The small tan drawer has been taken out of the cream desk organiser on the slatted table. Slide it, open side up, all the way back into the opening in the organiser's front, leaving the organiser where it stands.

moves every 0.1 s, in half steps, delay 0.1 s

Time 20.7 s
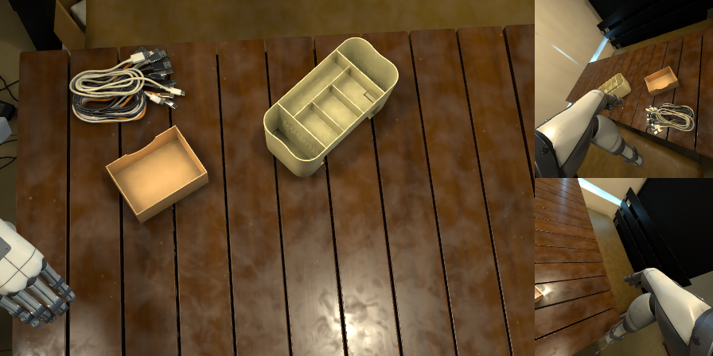C571 R430753306501600501576500435096t515488623i521606624m504606625r487607622l472604602e351716291 L445752418500600501424500564096t515512623i521394624m504394625r487393622l472396602e401758461

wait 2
Li501500500r500511501l500502501
Li502500500m501500500r500542494l502524507
Li502500500m502500500r502563467l506554496
Lr503551448l507561468
Ll505539455
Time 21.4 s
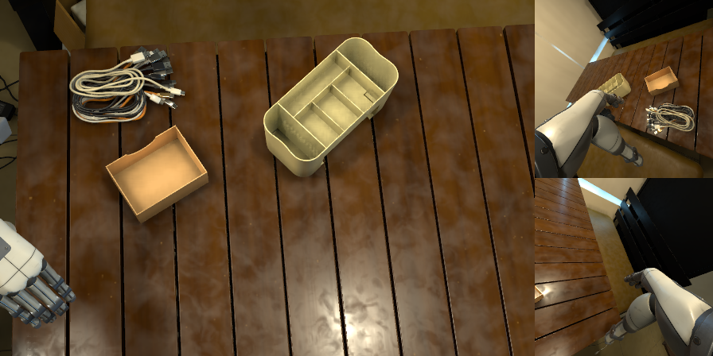C571 R430753306501600501576500435096t515488623i521606624m504606625r487607622l472604602e351716291 L445752418500600501423500564096t515512623i523395624m505394625r488437613l474423609e401758461

Ll501511465
Ll500500486
R500500500 Lr500499495l501500495
R498498496500496500500 L503510488498502498500l501499496e492498506
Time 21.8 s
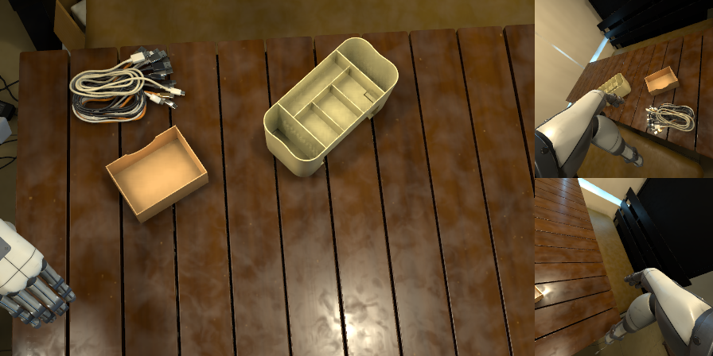C571 R430753306501600501576500435096t515488623i521606624m504606625r487607622l472604602e351716291 L445752418500600501423500564096t515512623i523394624m506394625r490461571l478462563e401758461

R497494490500490500500 L504524468498504498500l500499497e485500511
R493492486500484500500 L505540448496508496500e486508505
R489490481500478500500 L510550434494510494500t500499500i501501500m500501500e488516499
R489488479500476500500 L510558426492510494500t500488501i500515501m500512500
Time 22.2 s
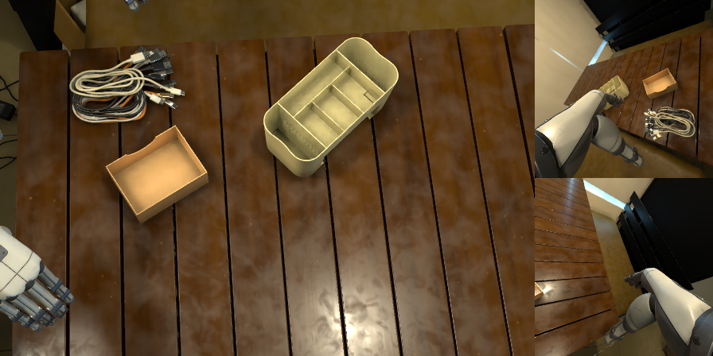C571 R429751304501600501580500440096t515488623i521606624m504606625r487607622l472604602e348716289 L446757412502600499426502567096t515512623i523394624m506394625r490460566l479461560e399758462

R489488477500476500500 L508560424492510494500i500515501
R489488477500476500500 L508560426492510494500t500486501i500513500m500512500
R489486479500476500500 L510558426492510494500t500489500i500511500m500512500
R489486479500476500500 L510556426492510494500t500488500i500512500m500512500
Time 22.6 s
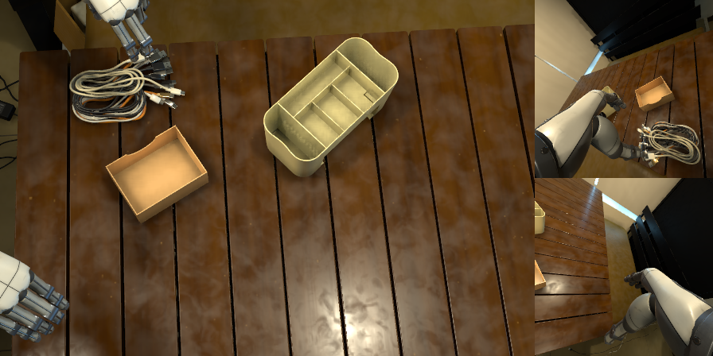C571 R427749300501600501590500456096t515488623i521606624m504606625r487607622l472604602e343717284 L448770396506600495431508572077t515500624i523410625m506406625r490460566l478461560e398761461

R491486479500476500500 L510556428492510494500t500487500i500512500m500512500
R491486479500476500500 L512558429490510493500t500488500i500510500m500512500
R489486479500476500500 L514560427490510493500t500490500i500505500m500507500
R489488479500476500500 L512562431490510493500t500498500i500503500m500505500
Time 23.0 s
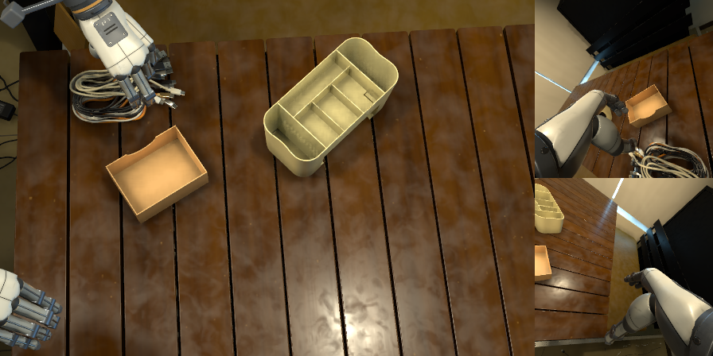C571 R424746295501600501596500473096t515488623i521606624m504606625r487607622l472604602e339718282 L451782380510599489438515577047t515485625i523424625m506421625r490460566l478461560e401761459

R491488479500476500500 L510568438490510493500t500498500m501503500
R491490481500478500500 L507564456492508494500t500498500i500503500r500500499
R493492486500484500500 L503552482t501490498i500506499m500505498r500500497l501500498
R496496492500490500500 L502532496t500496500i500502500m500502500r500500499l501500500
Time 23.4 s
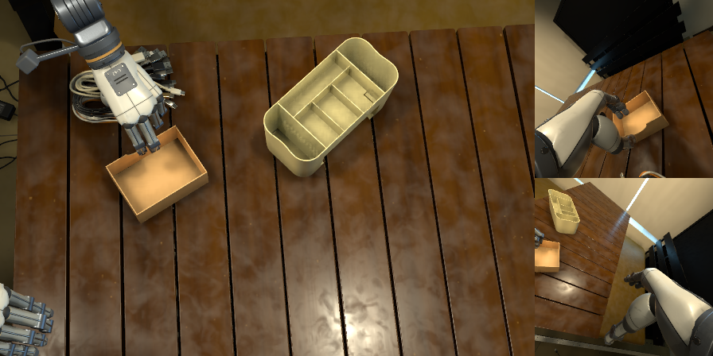C571 R422743290501600501600500491096t515488623i521606624m504606625r487607622l472604602e337718280 L453796367513598483444521580038t515480625i523427625m507427625r490460566l478461560e404765454

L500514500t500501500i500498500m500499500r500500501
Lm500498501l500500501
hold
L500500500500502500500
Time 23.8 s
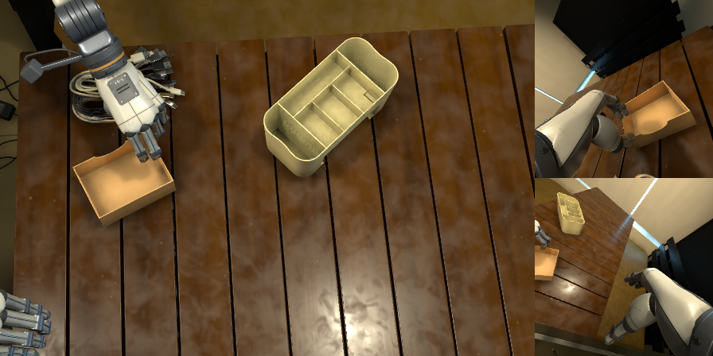C571 R421743289501600501600499495096t515488623i521606624m504606625r487607622l472604602e336719280 L453801367513597482444522580035t515478624i523428625m506428625r490460566l479461560e403767453

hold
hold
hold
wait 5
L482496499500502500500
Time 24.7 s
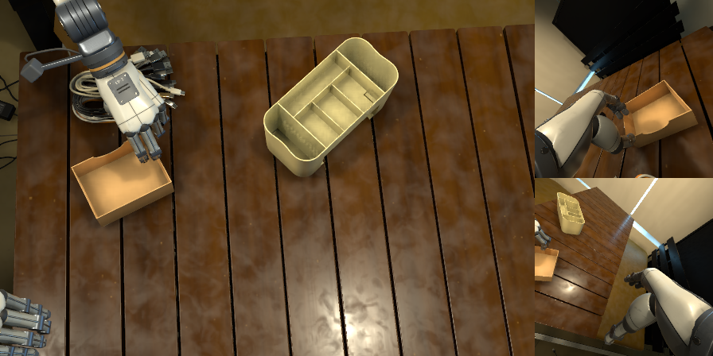C571 R421743289501600501600500495096t515488623i521606624m504606625r487607622l472604602e336719280 L453801367513597482445522580036t515479624i523427625m506427625r490460566l479461560e403767453

L462492496500506500500
R498500500 L446488493500512500500
L442494493500514500500
L458518496500510500500
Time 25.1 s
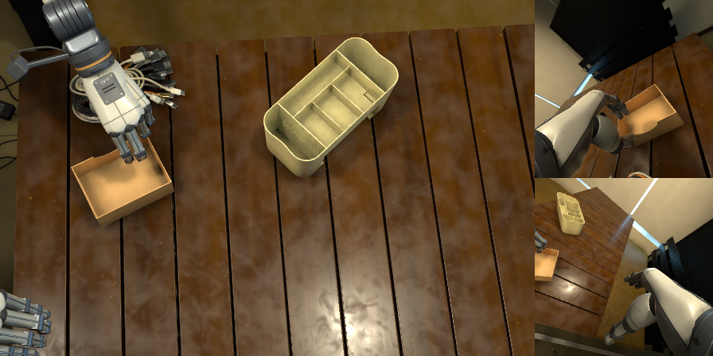C571 R421743289501600501600499495096t515488623i521606624m504606625r487607622l472604602e336719280 L446799366512597481449523583036t515479624i523427625m506427625r490460566l479461560e401766455

L480540497
L494550498
L496546498
L498536500
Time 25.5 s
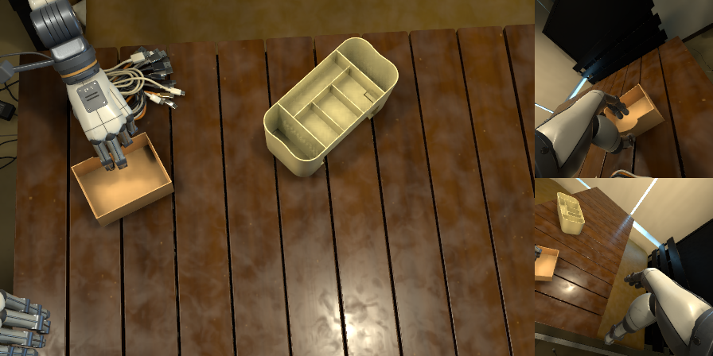C571 R421743289501600501600500495096t515488623i521606624m504606625r487607622l472604602e336719280 L441806365512597481452522585036t515479624i523427625m506427625r490460566l479461560e398769456

L500524500
hold
L502502500
hold
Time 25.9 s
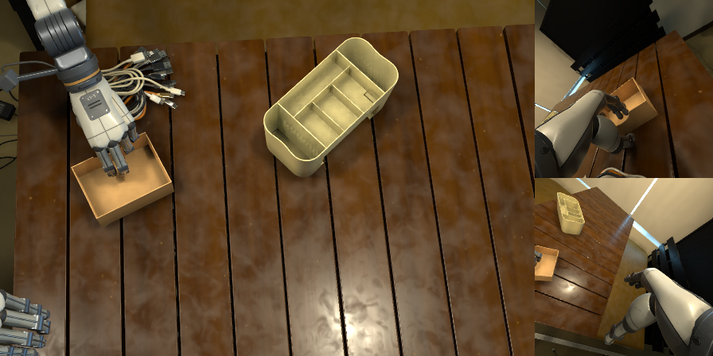C571 R421743289501600501600500495096t515488623i521606624m504606625r487607622l472604602e336719280 L440811365511597481452522585036t515479624i523427625m506427625r490460566l479461560e396771455

L500500500
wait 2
Lt500495500i500504500m500505500
hold
Lt500495500i500504500m500505500
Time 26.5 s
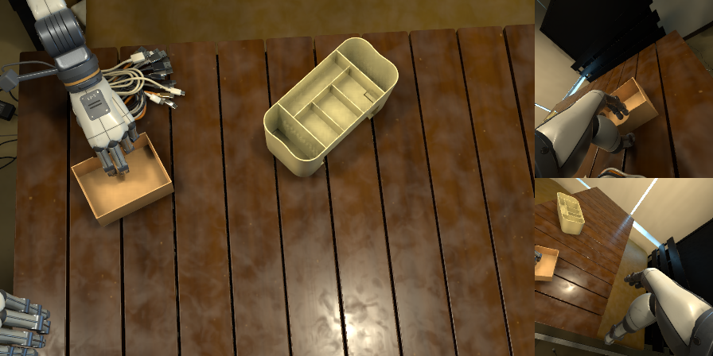C571 R421743289501600501600500495096t515488623i521606624m504606625r487607622l472604602e336719280 L440811365512597481452523585032t515476624i523429625m506430625r490460566l479461560e396771455

Lt500496500i500504500m500505500
Lt500496500i500504500m500505500
Li500504500m500505500
Lt500496500i500504500m500505500
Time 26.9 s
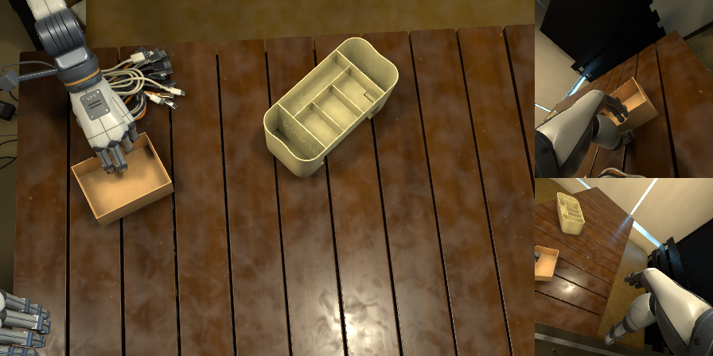C571 R421743289501600501600500495096t515488623i521606624m504606625r487607622l472604602e336719280 L440811365512597481452523585021t515471624i523434625m506436625r490460566l479461560e396771455

Li500504500m500505500
Lt500496500i500505500m500505500
Lt499496500i500505500m500505500
Lt499496500i500505500m500505500
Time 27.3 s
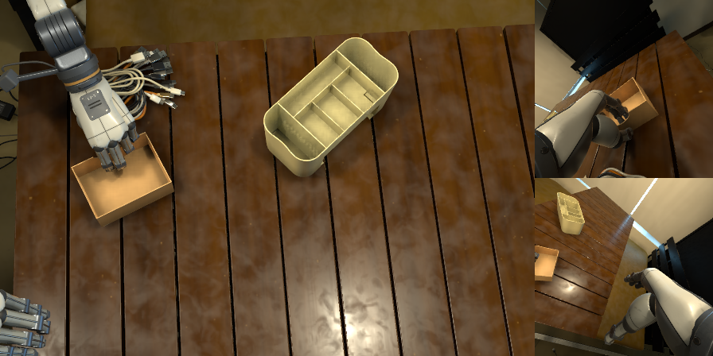C571 R421743289501600501600500495096t515488623i521606624m504606625r487607622l472604602e336719280 L440811365512597481452523585011t516467624i523440625m506442625r490460566l479461560e396771455

Lt500496500i500505500m500505500
Lt500496500i500505500m500505500
Lt500496500i500505500
Lt500499500i500501500m500501499
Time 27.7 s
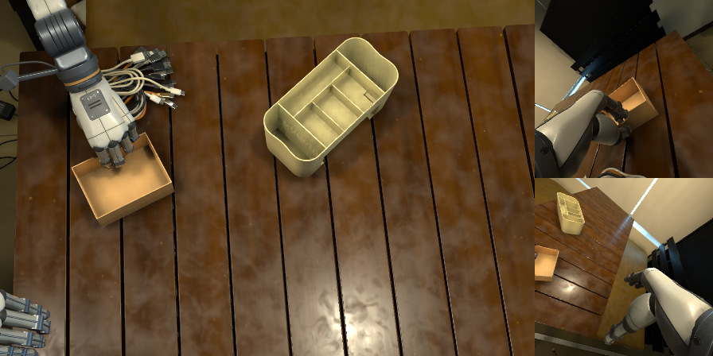C571 R421743289501600501600500495096t515488623i521606624m504606625r487607622l472604602e336719280 L440811365512597481452523585002t515463625i524446626m506447626r490460566l479461560e396771455

Lt501494498i499502499m500503498r500500499l500500499
Lt501489496i499504498m499506497r500500497l500500497
Lt501486495i499505497m499507496l501500497
L502494500t501488495m499507496r500500497
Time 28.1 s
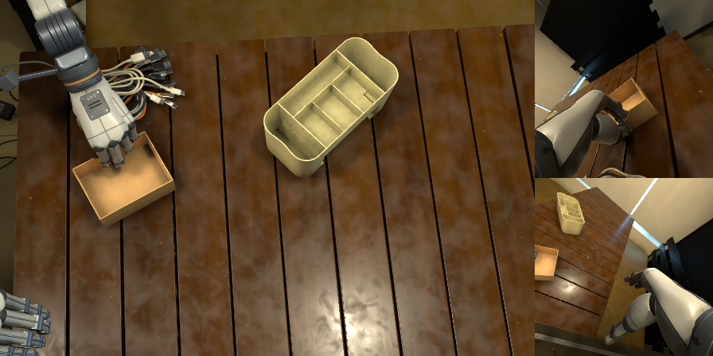C571 R421743289501600501600500495096t515488623i521606624m504606625r487607622l472604602e336719280 L440811365512597481452522585000t515461624i523447625m506448625r490460564l479461558e396771455

L502482500t501487495i499506497m499508496r500500497l501499497
L502470498
L502464494t501488496r500500497l500500498
L502470494i498506498r500500497l500500498
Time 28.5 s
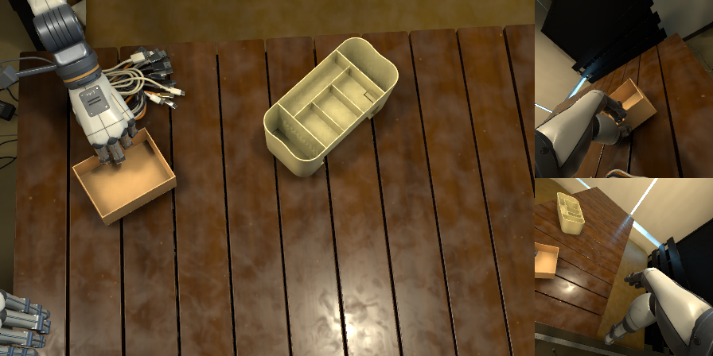C571 R421743289501600501600500495096t515488623i521606624m504606625r487607622l472604602e336719280 L441807365512597481452523585000t515461624i524447624m505448625r490460561l479460555e397770455

L500486496
hold
L500500500r499499498l500499498
hold
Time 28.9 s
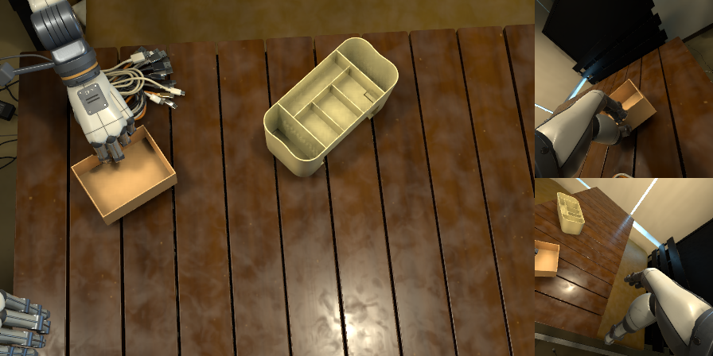C571 R421743289501600501600500495096t515488623i521606624m504606625r487607622l472604602e336719280 L441804364512597481452522585000t515461624i523447625m505449625r491460558l479460553e399769455

hold
Lr500499499l500499499
L500502498500494500500
L500502492500486500500
